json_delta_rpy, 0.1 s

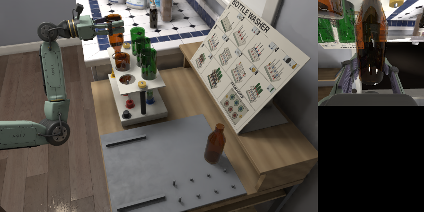R 803 316 1118, 100 2 0, -2 100 0, 56. Base. Camera 689 -602 1582, 21 68 -70, 96 -28 1

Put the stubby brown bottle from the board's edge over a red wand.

{"arm": {"position": {"x": 0.7, "y": 0.4, "z": -12.0}, "grip": 0.38}}
